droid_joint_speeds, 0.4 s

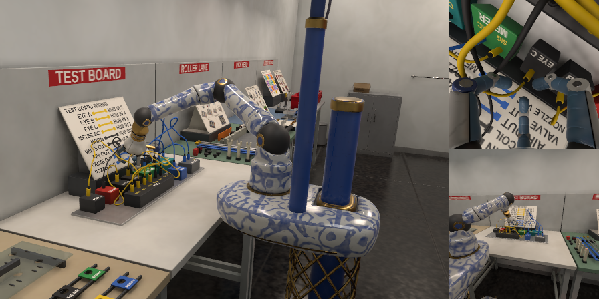R joints 43 65 66 92 -96 61 -36, 676 -93 112, 42 -26 -87, 9 96 -25, 35, tips 0 -29 131, 20 12 132, -21 12 132. Torso joints 588. Base. Camera -198 1274 597, 31 -92 -25, -94 -33 5

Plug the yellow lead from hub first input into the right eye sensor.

[0.21, -0.35, 0.34, 0.30, 0.30, 0.21, 0.00, 0.72, 0.000, 0.008, 0.000, 0.013, 0.008, 0.001, -0.013, 0.008, 0.001, -0.001, 0.000, 0.000, 0.000]
